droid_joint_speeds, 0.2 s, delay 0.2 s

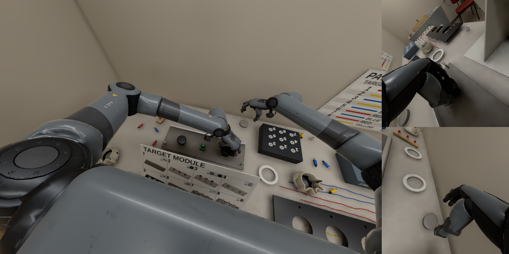R joints 53 51 -66 81 86 -39 -19, 658 -169 103, 0 0 -100, 62 78 0, 70, tips 16 3 124, 27 90 124, 6 90 125, -13 40 67. L joints 62 34 -88 101 83 -38 -32, 419 -86 59, 0 0 -100, 24 97 0, 42, tips 16 -15 123, 26 -74 124, 6 -73 124, -14 -43 56. Torso joints 747. Base. Head 17 57. Camera 117 20 688, 52 16 -84, 29 -96 0

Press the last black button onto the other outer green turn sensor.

[0.00, 0.00, 0.00, -0.01, 0.00, 0.00, 0.00, 0.27, 0.000, 0.000, 0.000, 0.000, 0.000, 0.000, 0.000, 0.000, 0.000, 0.000, 0.000, 0.000, -0.01, -0.02, -0.01, -0.02, -0.01, 0.01, 0.00, 0.71, 0.000, 0.000, 0.000, 0.000, 0.000, 0.000, 0.000, 0.000, 0.000, 0.000, 0.000, 0.000, 0.000, 0.000, 0.000, 0.00, 0.00, 0.00]
